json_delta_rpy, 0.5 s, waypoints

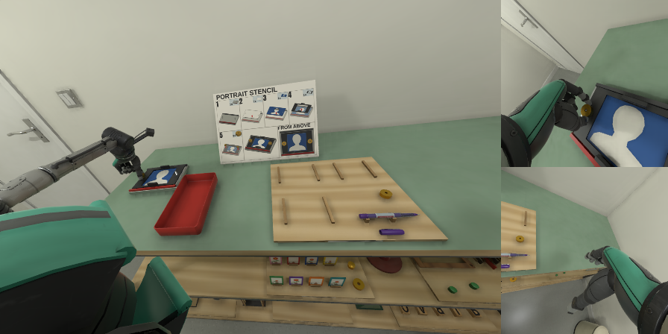R 532 -199 242, 0 0 -100, 100 0 0, 96, tips 15 -12 123, 21 106 124, 4 106 125, -13 107 122, -28 104 102. L 250 809 40, 0 0 -100, 8 -100 0, 6, tips 4 -32 124, 26 -61 126, 7 -45 69, -10 -42 62, -21 -40 56. Base. Head 41 26. Camera 167 60 409, 56 59 -58, 64 -76 -14

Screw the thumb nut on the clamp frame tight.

{"right": {"thumb": {"thumb_x": 0.0, "thumb_y": 0.1, "thumb_z": 0.0}}, "left": {"position": {"x": -0.3, "y": 0.1, "z": -0.4}, "grip": 0.08, "thumb": {"thumb_x": -4.4, "thumb_y": 3.0, "thumb_z": 0.0}, "index": {"index_x": 3.7, "index_y": -1.5, "index_z": -0.6}, "middle": {"middle_x": -0.1, "middle_y": -0.1, "middle_z": -0.6}, "ring": {"ring_x": -0.1, "ring_y": 0.1, "ring_z": -0.7}, "little": {"little_x": 0.3, "little_y": 0.0, "little_z": 0.0}}, "base": {"forward": 0.0, "left": -0.1, "turn_left": 0.0}, "head": {"pan": -0.1, "tilt": 0.0}}
